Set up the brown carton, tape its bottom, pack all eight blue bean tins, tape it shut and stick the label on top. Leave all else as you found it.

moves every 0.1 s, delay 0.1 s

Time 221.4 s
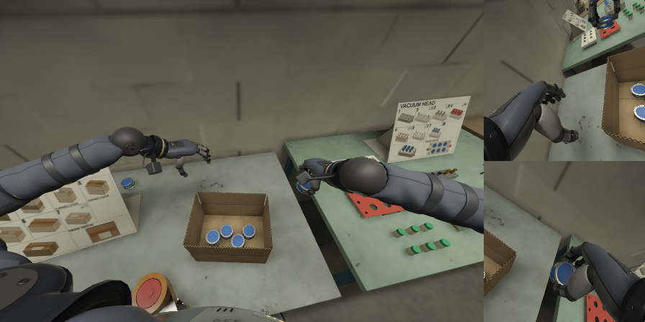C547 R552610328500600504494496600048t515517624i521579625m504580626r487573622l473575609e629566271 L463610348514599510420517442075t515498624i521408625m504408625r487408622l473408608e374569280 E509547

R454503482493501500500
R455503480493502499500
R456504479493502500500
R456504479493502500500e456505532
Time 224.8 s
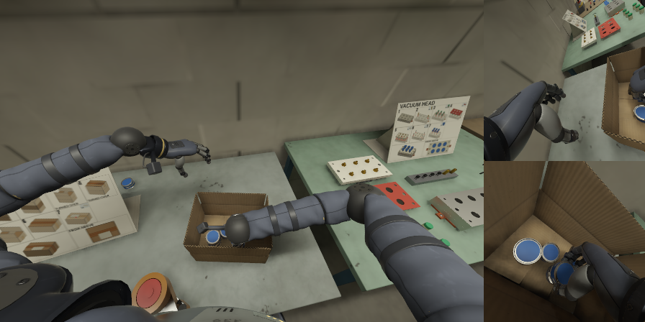C547 R497663306500597474502526597048t515517624i521579625m504580626r487573622l473575609e576590301 L463610348514599510420517442075t515498624i521408625m504408625r487408622l473408608e374569280 E509547

Rt500498500i500502500m500502500r500503500l500503500
R501499500t500497500i500503500m500503500r500504500l500504500
Rt500497500i500504500m500504500r500505500l500505500
Rt500491500i500507500m500506500r500511500l500511500
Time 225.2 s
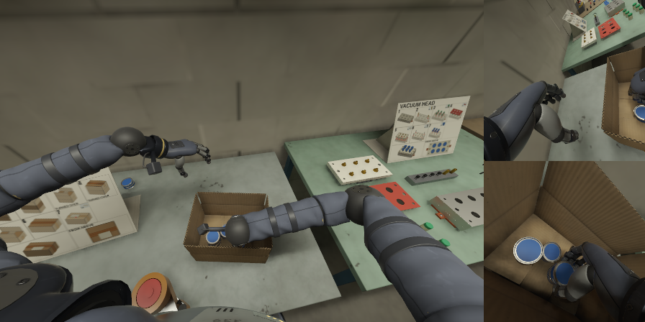C547 R497664306500597474502526597054t516514625i521581625m504582626r487576622l473578609e575591300 L463610348514599510420517442075t515498624i521408625m504408625r487408622l473408608e374569280 E509547

R500499500t500494500i500504500m500504500l500509500
Ri500501500m500501500
R500498500t499500500
R500488500
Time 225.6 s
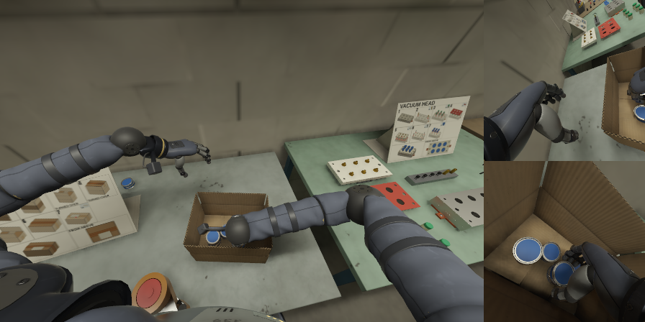C547 R497663306500597474502526597065t515507625i521587625m504587626r487586622l472588609e576591300 L463610348514599510420517442075t515498624i521408625m504408625r487408622l473408608e374569280 E509547

R500476500t500501500
R500461500e503481508
R500451499e503474511
R500445500e502472511
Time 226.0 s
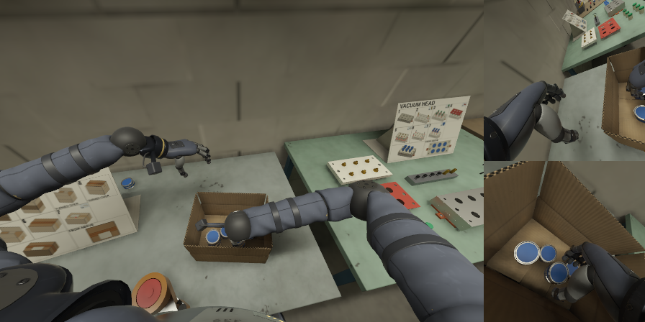C547 R497654306499597474502526597064t515507625i521586625m504586626r487586622l472588609e577586302 L463610348514599510420517442075t515498624i521408625m504408625r487408622l473408608e374569280 E509547

R500445500e501473509
R502446500e503472508
R505449502500500500500t500495500i500505500m500504500r500505500l500505499
R513458506502499500500t500494500i500506500m500506500r500506500l500506498
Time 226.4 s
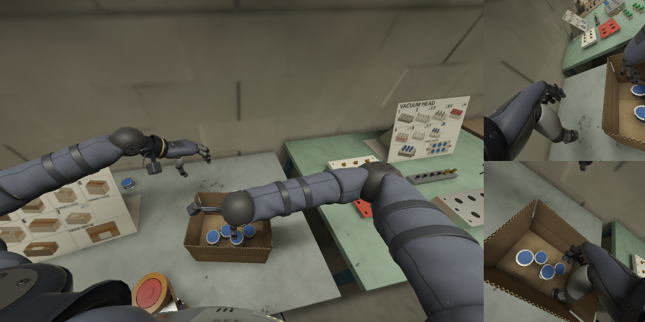C547 R498630306499597474502526597064t515508625i521586625m504586626r487586622l472588609e578574306 L463610348514599510420517442075t515498624i521408625m504408625r487408622l473408608e374569280 E509547

R523469510504499500500
R535481515505498500500t500497500
R544489519507498500500r500501500
R549494521508498500500
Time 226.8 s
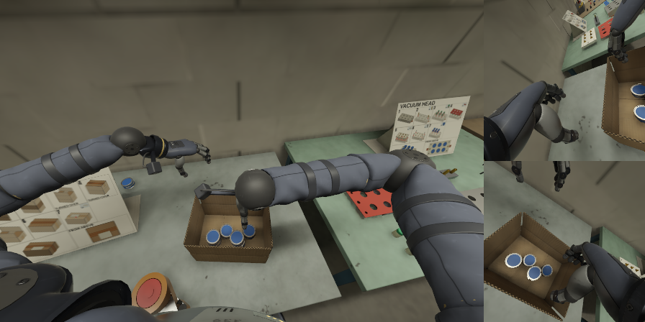C547 R507616310500598480501520598075t515502625i521592625m504592626r487592622l473591609e588566305 L463610348514599510420517442075t515498624i521408625m504408625r487408622l473408608e374569280 E509547

R551496521508498500500e552488471
R550496522508498500500
R550495522508497500500
R551496520508497500500
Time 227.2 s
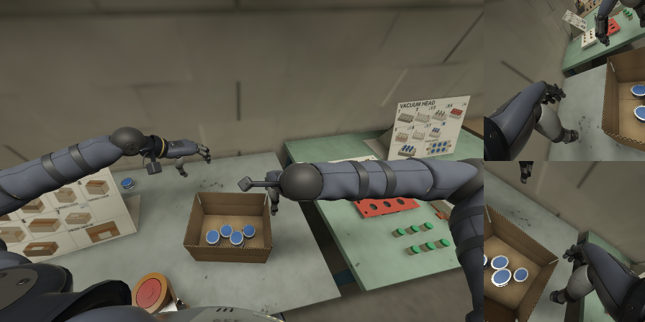C547 R528614320500600492498508600076t515501625i521592625m504592626r487593622l473591609e610561293 L463610348514599510420517442075t515498624i521408625m504408625r487408622l473408608e374569280 E509547

R551496519508498500500
R552496516508498500500
R553496512508498500500e534494447
R554496505508498501500e531492441
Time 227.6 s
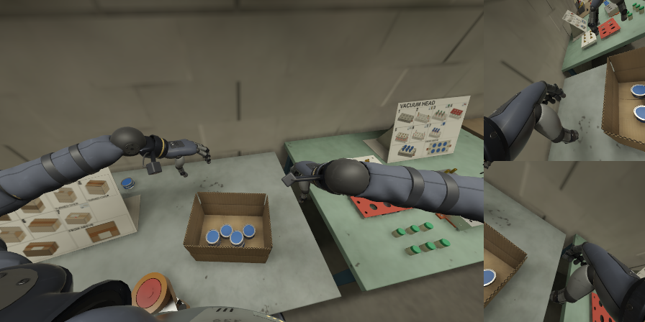C547 R550612329500600503493497600076t515501625i521592625m504592626r487593622l473591609e628560273 L463610348514599510420517442075t515498624i521408625m504408625r487408622l473408608e374569280 E509547

R553496500508498501500
R543496498507498501500
R531497498506499500500
R516499499
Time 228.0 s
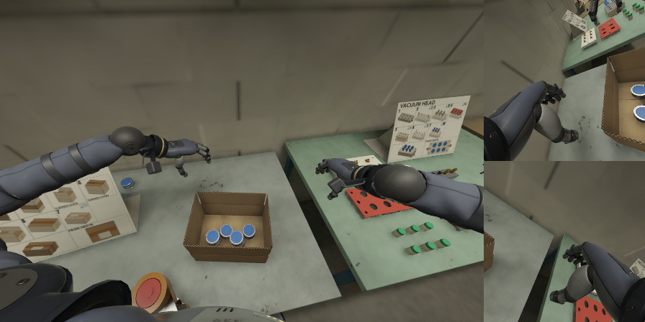C547 R572610330498599514490485598076t515501625i521592625m504592626r487593622l473591609e639557249 L463610348514599510420517442075t515498624i521408625m504408625r487408622l473408608e374569280 E509547

R505500500
hold
hold
hold
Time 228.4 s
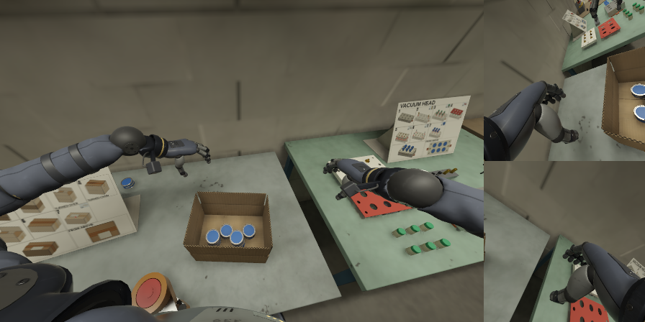C547 R576609330499598517490483598076t515501625i521592625m504592626r487593622l473591609e640557244 L463610348514599510420517442075t515498624i521408625m504408625r487408622l473408608e374568280 E509547

R500495499e500494500 L500495499e500494500
R499487500e500486500 L500487500e500486500
R499480500e500479500 L500479500e500479500
R500475499e500477499 L500475500e500477500
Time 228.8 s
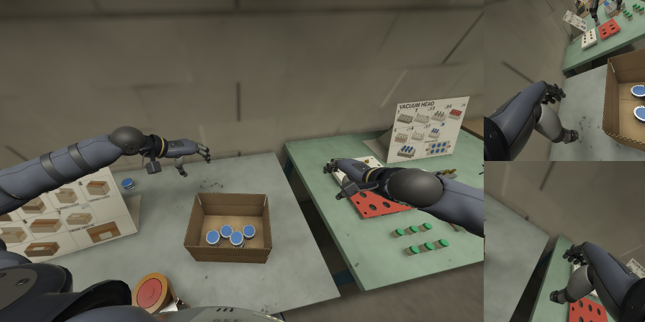C547 R576609330499598517490483598076t515501625i521592625m504592626r487593622l473591609e640557244 L463610348514599510420517442075t515498624i521408625m504408625r487408622l473408608e374568280 E509547

R500472500e500476498 L500473499e500476500
R500474500e500476499 L500474499e500477500
R500477500e500476500 L500476500e500477500
R500482500e500478500 L500482500e500478500
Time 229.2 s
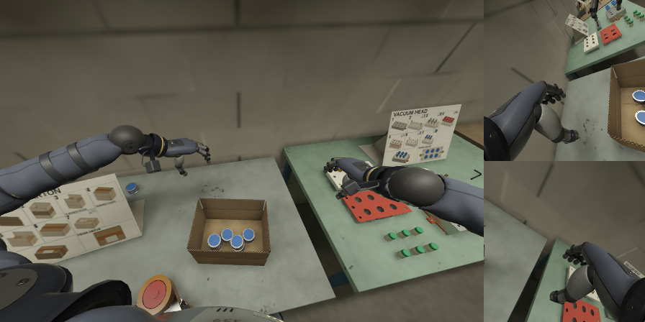C547 R576608330498598517490483598076t515501625i521592625m504592626r487593622l473591609e640557244 L463609348514599510420517442075t515498624i521408625m504408625r487408622l473408608e374568280 E509547

R500489500e500484500 L500489500e500484500
L500497500
hold
hold
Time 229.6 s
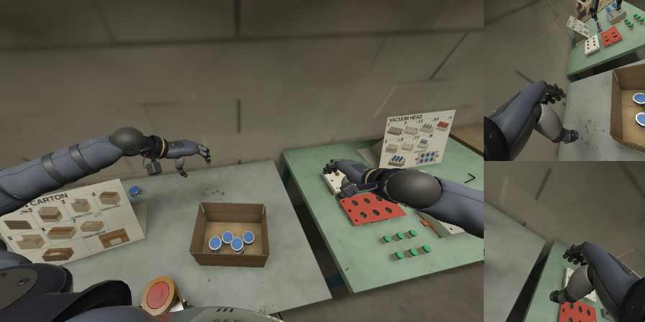C547 R576610330499598517490483598076t515501625i521592625m504592626r487593622l473591609e640557244 L463610348514599510420517442075t515498624i521408625m504408625r487408622l473408608e374569280 E509547

hold
hold
B499500498
B497500493
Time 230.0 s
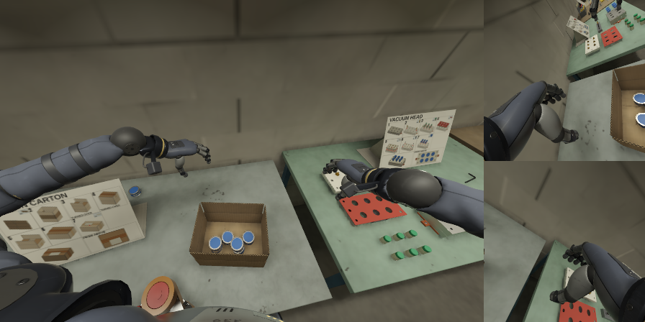C547 R576610330499598517490483598076t515501625i521592625m504592626r487593622l473591609e640557244 L463610348514599510420517442075t515498624i521408625m504408625r487408622l473408608e374569280 E509547

B495500484
B492500475
L501499499 B488500467
B485501459
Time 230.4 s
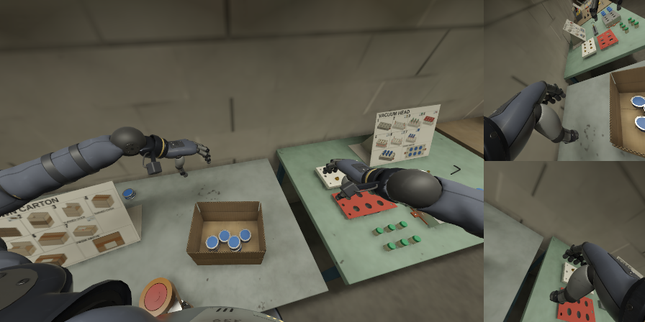C547 R576610330499599517490483598076t515501625i521592625m504592626r487593622l473591609e640557246 L463610347514599510420517442075t515498624i521408625m504408625r487408622l473408608e373568279 E509547

R501499498 L501499499 B483501452
R501499498 L501499499 B481501446
B478501441
R500500499 B476501434
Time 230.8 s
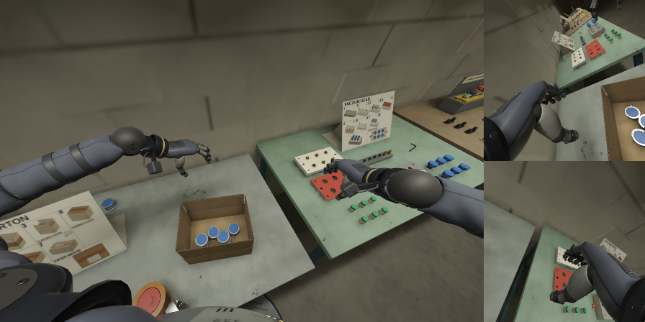C547 R576610329499599517490483598076t515501625i521592625m504592626r487593622l473591609e640557248 L463610348514599510420517442075t515498624i521408625m504408625r487408622l473408608e373569279 E509547

B475502429
B473502424
L501500499 B472502422
B471502420
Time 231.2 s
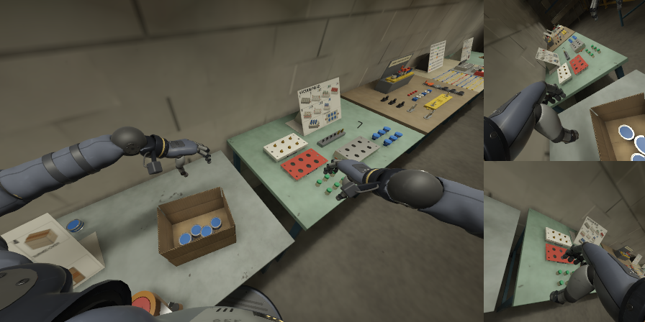C547 R576610329499598517490483598076t515501625i521592625m504592626r487593622l473591609e640557243 L463610348514599510420517442075t515498624i521408625m504408625r487408622l473408608e374569280 E509547

B470502417
B470503416
R500499499 B470503416
L500499500 B470503419
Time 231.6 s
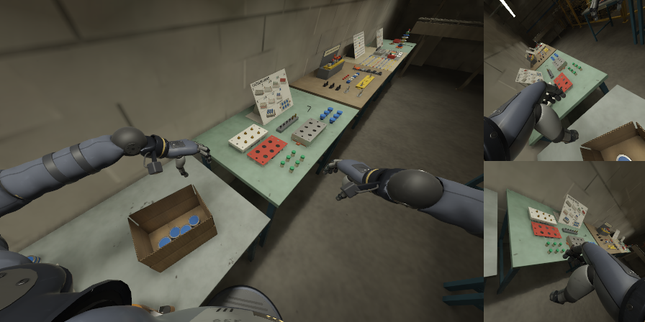C547 R577610329499598517490483598076t515501625i521592625m504592626r487593622l473591609e639557250 L463610348514599510420517442075t515498624i521408625m504408625r487408622l473408608e372569278 E509547

B471502422
B472502423
B473502425
B474502428
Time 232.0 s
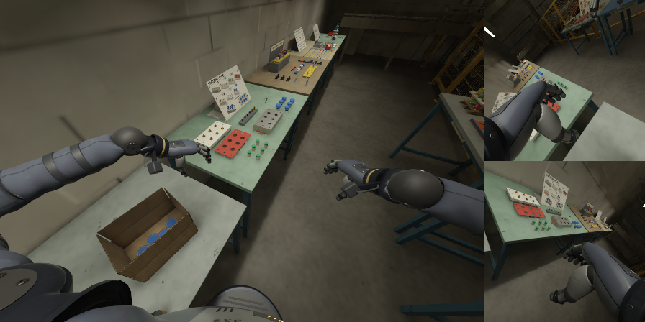C547 R577610329498598517490483598076t515501625i521592625m504592626r487593622l473591609e639557249 L463610348514599510420517442075t515498624i521408625m504408625r487408622l473408608e373569279 E509547

B476502434
R499500500 B478502440
L499500500 B481502447
B483501453
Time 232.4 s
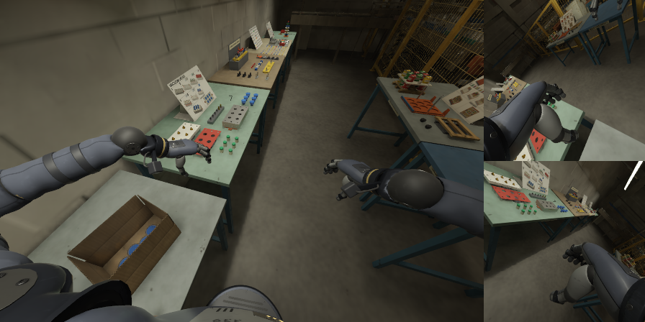C547 R576610329498598517490483598076t515501625i521592625m504592626r487593622l473591609e639557248 L463610348514599510420517442075t515498624i521408625m504408625r487408622l473408608e373569279 E509547

L498501501 B485501460
R499500501 B488501467
R499500501 L499500500 B491501474
B494501482
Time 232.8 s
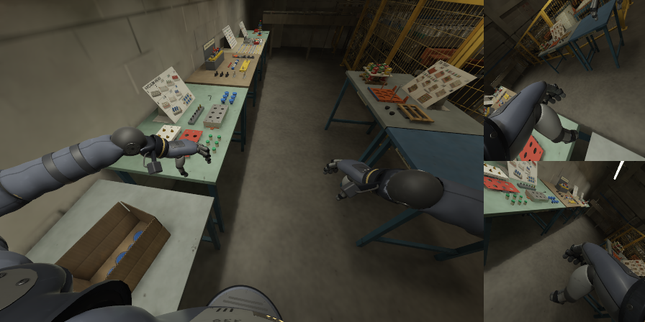C547 R576610330499598517490483598076t515501625i521592625m504592626r487593622l473591609e640557246 L463610348514599510420517442075t515498624i521408625m504408625r487408622l473408608e374569280 E509547

R499500502 L499500501 B497501491
B497501497
B492501499
B483501500
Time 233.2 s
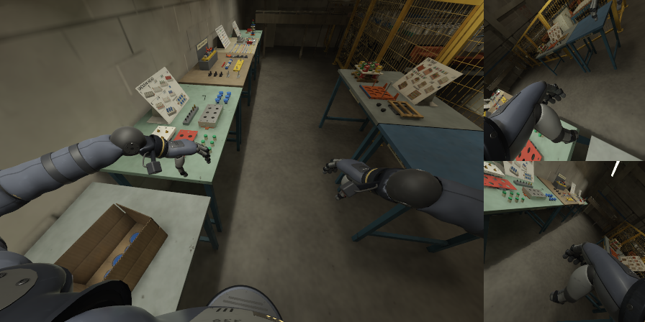C547 R576610330499599517490483598076t515501625i521592625m504592626r487593622l473591609e640557244 L463610347514599510420517442075t515498624i521408625m504408625r487408622l473408608e374568280 E509547

B473501502
B465500505
L499498495 B457500506
B450500505
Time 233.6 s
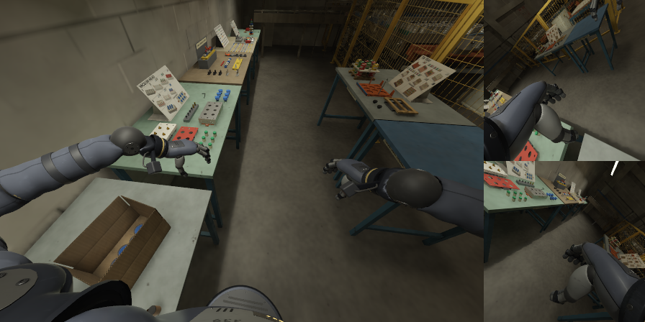C547 R576610330498599517490483598076t515501625i521592625m504592626r487593622l473591609e640557246 L463610348514599510420517442075t515498624i521408625m504408625r487408622l473408608e374569283 E509547

B444500504
B439500504
B435499504
B432499504
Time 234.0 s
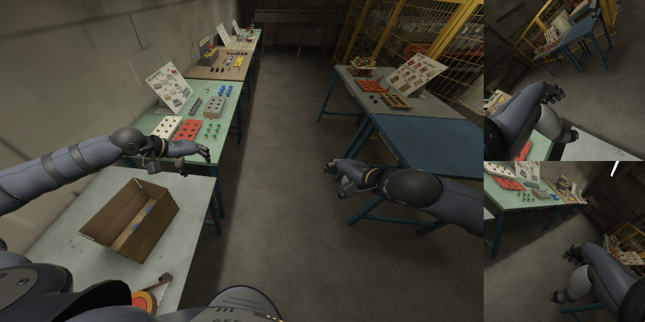C547 R576610330499599517490483598076t515501625i521592625m504592626r487593622l473591609e641557247 L463610347514599510420517442075t515498624i521408625m504408625r487408622l473408608e374568283 E509547

B430499503
B429499501
B430499501
B431499500
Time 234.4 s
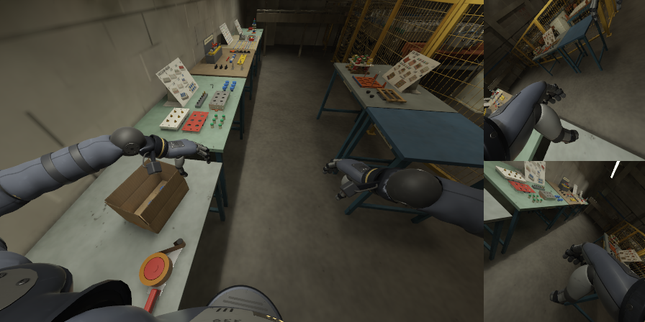C547 R576609330499598517490483598076t515501625i521592625m504592626r487593622l473591609e641557248 L463610348514599510420517442075t515498624i521408625m504408625r487408622l473408608e375569284 E509547

B434499500
B438499499
B443500499
B449500498
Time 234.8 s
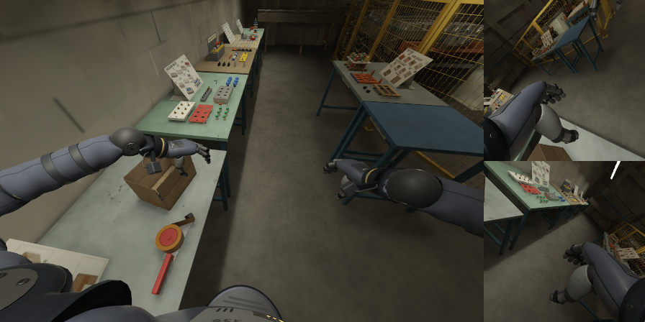C547 R576609330499598517490482598076t515501625i521592625m504592626r487593622l473591609e641557248 L463610348514599510420517442075t515498624i521408625m504408625r487408622l473408608e374569284 E509547

B456500499
B463500500
B471500500
B480500500
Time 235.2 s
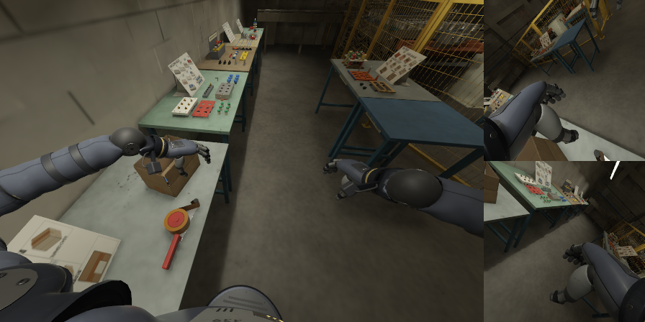C547 R576609330499598518490482598076t515501625i521592625m504592626r487593622l473591609e640557246 L463610348514599510420517442075t515498624i521408625m504408625r487408622l473408608e374569282 E509547

B489500500
B498500502
B505500508
B512500517
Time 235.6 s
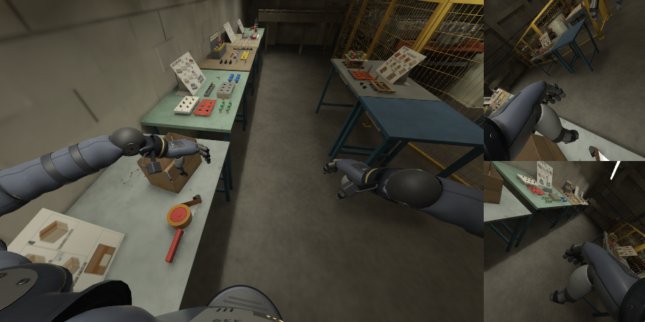C547 R576609330499598518490482598076t515501625i521592625m504592626r487593622l473591609e640557244 L463610348514599510420517442075t515498624i521408625m504408625r487408622l473408608e374569281 E509547

B519500527
R498501502500499500500 B526500537
L498501501 B532501547
B537501557
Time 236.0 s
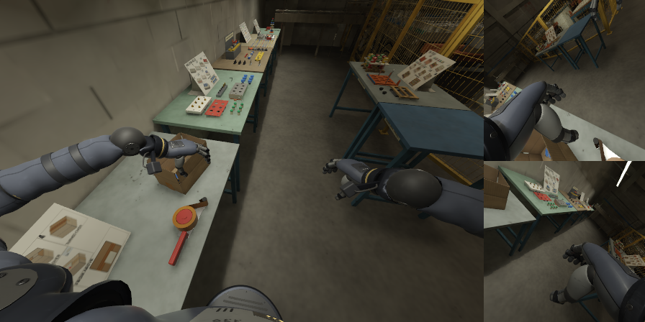C547 R576610330498598518489482598076t515501625i521592625m504592626r487593622l473591609e640557241 L463610348514599510420517442075t515498624i521408625m504408625r487408622l473408608e375569282 E509547

B541502563
B546502569
B549503574
B551503578
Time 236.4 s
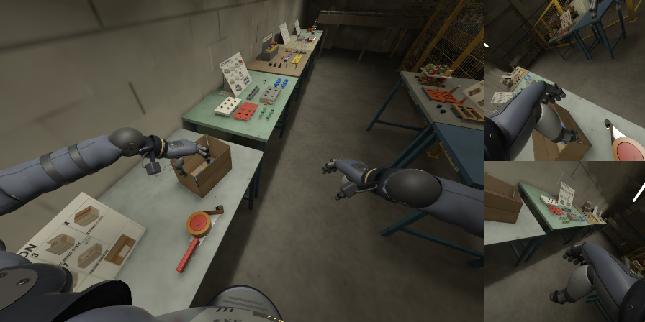C547 R576610330498598518489482598076t515501625i521592625m504592626r487593622l473591609e640557238 L462610348514599510420517442075t515498624i521408625m504408625r487408622l473408608e375568281 E509547

R498500501 B553504581
R498499501 L498500500 B555504581
B554504581
B553504579
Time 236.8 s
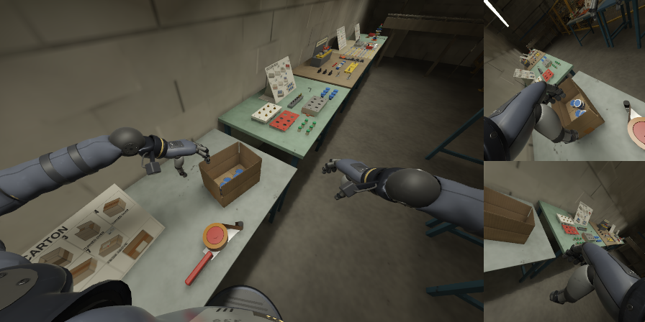C547 R576610330498598517489483598076t515501625i521592625m504592626r487593622l473591609e640557238 L462610347514599510420517442075t515498624i521408625m504408625r487408622l473408608e375568280 E509547

B551504577
B549504572
B545503567
B541503560
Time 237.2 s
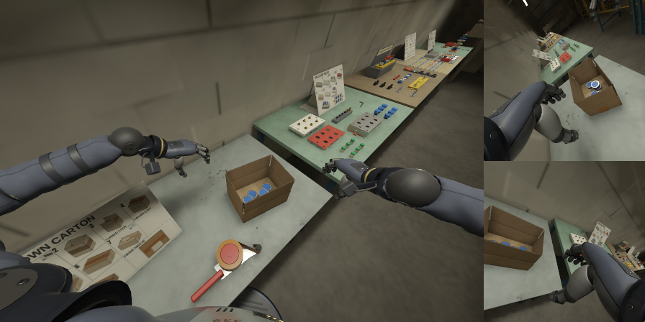C547 R576610330498598517489483598076t515501625i521592625m504592626r487593622l473591609e640557238 L462610347514599510420517442075t515498624i521408625m504408625r487408622l473408608e375568280 E509547

R500499498 L500499499 B536502553
B530502544
R501499497 L501499498 B524501535
B518501526
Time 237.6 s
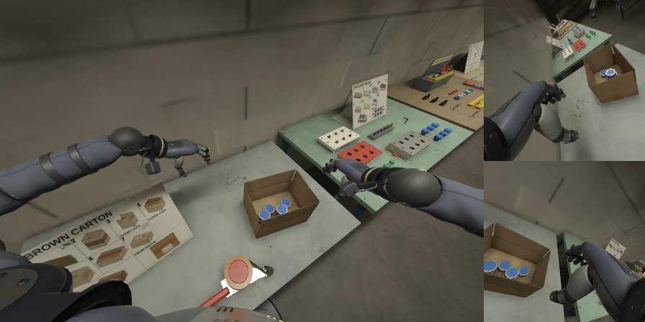C547 R576610330498599517489483598076t515501625i521592625m504592626r487593622l473591609e640557240 L462610347514599510420517442075t515498624i521408625m504408625r487408622l473408608e374568280 E509547

L501499498 B511501516
R501500497 L501499499
hold
hold
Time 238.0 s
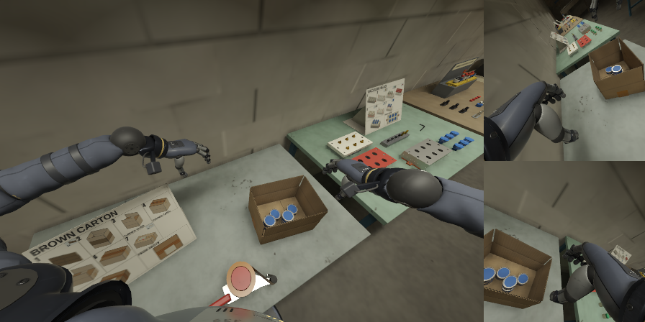C547 R576610329498599517489483598076t515501625i521592625m504592626r487593622l473591609e640557243 L463610347514599510420517442075t515498624i521408625m504408625r487408622l473408608e374568279 E509547

R500499499
hold
hold
L492501500499496500500 B500500500
